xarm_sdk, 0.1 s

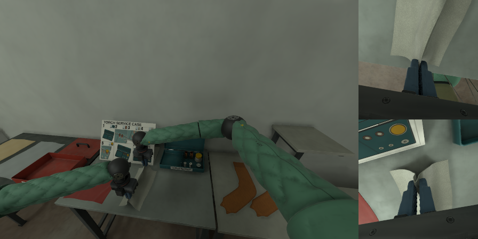R 705 198 76, 0 0 -100, -21 -98 0, 7. L 507 242 76, 0 0 -100, -21 -98 0, 3. Camera 155 1 718, 87 -4 -49, -5 -100 0
right.set_servo_cartesian([705.2, 198.0, 76.3, 180.0, 0.1, -12.1])
right.set_gripper_position(51)
left.set_servo_cartesian([506.9, 241.8, 76.3, 179.8, -0.2, -12.1])
left.set_gripper_position(20)

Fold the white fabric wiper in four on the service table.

right.set_servo_cartesian([705.3, 199.0, 91.6, 179.9, 0.2, -12.0])
right.set_gripper_position(47)
left.set_servo_cartesian([506.9, 241.9, 90.9, 179.8, -0.1, -12.1])
left.set_gripper_position(0)
